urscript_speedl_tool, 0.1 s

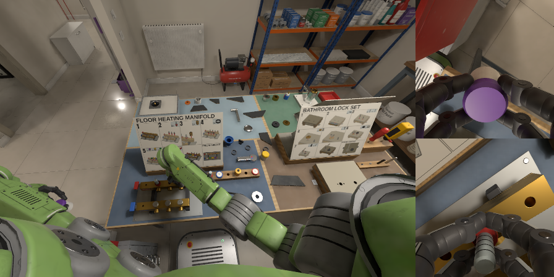R -137 755 278, 0 100 0, 88 0 -48, 0, tips 19 -3 145, 18 6 146, -18 5 146, -18 -5 147. L -579 644 139, 0 100 0, -60 0 80, 21, tips 18 19 145, 18 -18 145, -18 -17 145, -18 18 145. Base. Head -6 54. Camera 844, 0 81 58, 100 0 0

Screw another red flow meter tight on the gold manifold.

speedl(in_tool([-0.002, -0.003, 0.003, 0.07, -0.03, 1.97]), a=5) # right
rq_move(255) # right
set_thumb([0.000, 0.000, 0.000]) # right
set_index([0.000, 0.000, 0.000]) # right
set_middle([0.000, 0.000, 0.000]) # right
set_ring([0.000, 0.000, 0.000]) # right
speedl(in_tool([0.000, 0.000, 0.000, 0.00, 0.00, 0.00]), a=5) # left
rq_move(242) # left
set_thumb([0.000, 0.000, 0.000]) # left
set_index([0.000, 0.000, -0.010]) # left
set_middle([0.000, 0.000, -0.010]) # left
set_ring([0.000, 0.000, 0.000]) # left
set_base([0.000, 0.000, 0.00])
set_head([0.00, 0.00])
